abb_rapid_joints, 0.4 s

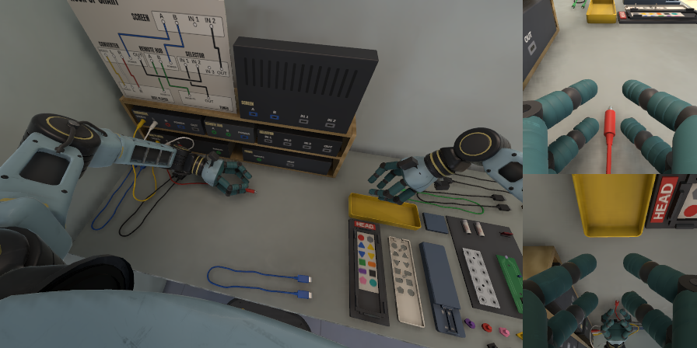R joints 65 52 -74 85 104 -72 -159, 512 -193 920, -4 50 -86, -100 -8 0, 20, tips 19 -18 131, 19 18 131, -19 18 131, -19 -18 131. L joints 74 48 -130 67 -163 -64 -50, 463 183 846, 5 -95 -30, -100 -5 0, 19, tips 19 17 131, 19 -18 131, -19 -17 131, -19 17 131. Torso joints 731. Base. Head 17 54. Camera 123 22 1421, 55 17 -82, 29 -96 0
T_ROB_R: MoveAbsJ [65.4,52.5,-74.3,84.9,103.7,-71.9,-159.2], vmax, fine, tool0;
T_ROB_R: g_MoveTo 20.3;
T_ROB_R: Set_thumb [18.5,-18.0,131.0];
T_ROB_R: Set_index [18.6,18.5,131.1];
T_ROB_R: Set_middle [-18.6,18.0,131.3];
T_ROB_R: Set_ring [-18.6,-18.3,130.8];
T_ROB_L: MoveAbsJ [74.0,48.1,-129.7,67.3,-163.1,-63.7,-49.8], vmax, fine, tool0;
T_ROB_L: g_MoveTo 18.6;
T_ROB_L: Set_thumb [18.5,17.3,130.8];
T_ROB_L: Set_index [18.6,-17.5,130.9];
T_ROB_L: Set_middle [-18.6,-17.1,131.0];
T_ROB_L: Set_ring [-18.6,17.4,131.0];
Set_torso [730.8];
Set_base [0.0,0.0,0.0];
Set_head [17.1,54.4];

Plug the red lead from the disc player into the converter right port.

T_ROB_R: g_MoveTo 20.4;
T_ROB_R: Set_index [18.6,18.0,131.1];
T_ROB_R: Set_middle [-18.6,18.2,131.1];
T_ROB_R: Set_ring [-18.6,-18.6,130.8];
T_ROB_L: MoveAbsJ [70.7,45.0,-128.4,62.9,-161.6,-66.5,-50.7], vmax, fine, tool0;
T_ROB_L: g_MoveTo 19.5;
T_ROB_L: Set_thumb [18.5,18.2,130.8];
T_ROB_L: Set_middle [-18.6,-17.7,131.0];
T_ROB_L: Set_ring [-18.6,16.9,131.0];
Set_base [0.1,0.0,0.0];
